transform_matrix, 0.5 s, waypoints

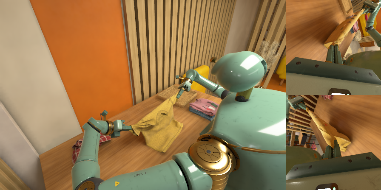R 519 -222 962, -1 81 -58, 69 -42 -59, 4. L 515 232 961, 0 -81 -59, -69 -42 59, 2. Base. Camera 37 504 1477, 67 -55 -50, -66 -75 -6
right matrix: 0.726 0.688 -0.008 0.519 0.406 -0.419 0.812 -0.222 0.555 -0.593 -0.583 0.962; gripper: 0.004
left matrix: 0.728 -0.685 -0.004 0.515 -0.404 -0.424 -0.810 0.232 0.553 0.592 -0.586 0.961; gripper: 0.002
base: 0.000 0.000 0.000

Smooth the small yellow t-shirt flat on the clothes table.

right matrix: 0.912 0.411 -0.002 0.587 0.254 -0.560 0.788 -0.222 0.323 -0.719 -0.615 0.889; gripper: 0.002
left matrix: 0.913 -0.407 0.000 0.583 -0.251 -0.564 -0.787 0.229 0.321 0.719 -0.617 0.888; gripper: 0.000
base: 0.000 -0.001 0.000
